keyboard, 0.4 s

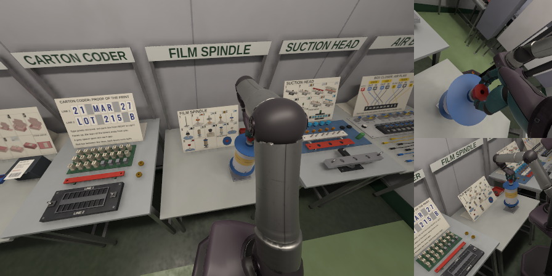R 213 485 441, 0 100 0, 38 0 -93, 38, tips 16 20 124, 24 73 126, 6 72 125, -10 43 56, -22 42 51. Base. Head 13 48. Camera 826, 0 74 67, 100 0 0

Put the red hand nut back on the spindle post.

> q1 z4 thumb -3 -29 7 index 2 19 4 middle 1 16 4
